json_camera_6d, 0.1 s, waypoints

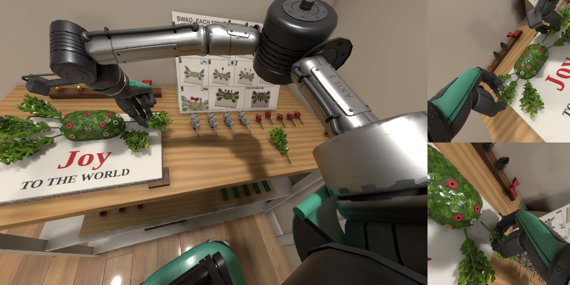R -202 -65 424, 21 68 70, -19 -67 71, 17, tips 16 32 124, 23 64 125, 6 64 125, -10 43 56, -22 42 51. L -465 -54 270, -13 57 81, -21 79 -58, 22, tips 15 -28 124, 24 -65 126, 6 -65 125, -10 -40 66, -22 -39 60. Base. Head -30 36. Camera 1159, 14 -63 -76
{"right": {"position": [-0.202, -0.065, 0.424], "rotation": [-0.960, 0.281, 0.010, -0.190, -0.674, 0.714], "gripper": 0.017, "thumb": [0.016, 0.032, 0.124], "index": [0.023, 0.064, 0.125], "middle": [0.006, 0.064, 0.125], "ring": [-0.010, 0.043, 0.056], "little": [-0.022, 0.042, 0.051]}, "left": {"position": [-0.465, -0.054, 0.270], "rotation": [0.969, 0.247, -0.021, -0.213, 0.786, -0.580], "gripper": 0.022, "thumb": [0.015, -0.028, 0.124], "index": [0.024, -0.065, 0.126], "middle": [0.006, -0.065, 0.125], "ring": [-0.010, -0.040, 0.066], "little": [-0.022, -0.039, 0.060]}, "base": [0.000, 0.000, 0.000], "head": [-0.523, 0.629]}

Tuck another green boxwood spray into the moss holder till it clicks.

{"right": {"position": [-0.206, -0.064, 0.425], "rotation": [-0.937, 0.347, 0.045, -0.214, -0.669, 0.712], "gripper": 0.003, "thumb": [0.017, 0.041, 0.121], "index": [0.023, 0.057, 0.123], "middle": [0.006, 0.061, 0.124], "ring": [-0.011, 0.042, 0.057], "little": [-0.021, 0.042, 0.051]}, "left": {"position": [-0.465, -0.055, 0.271], "rotation": [0.969, 0.246, -0.016, -0.208, 0.784, -0.584], "gripper": 0.022, "thumb": [0.015, -0.028, 0.124], "index": [0.024, -0.066, 0.125], "middle": [0.006, -0.065, 0.125], "ring": [-0.010, -0.040, 0.066], "little": [-0.021, -0.039, 0.060]}, "base": [0.000, 0.000, 0.000], "head": [-0.506, 0.624]}
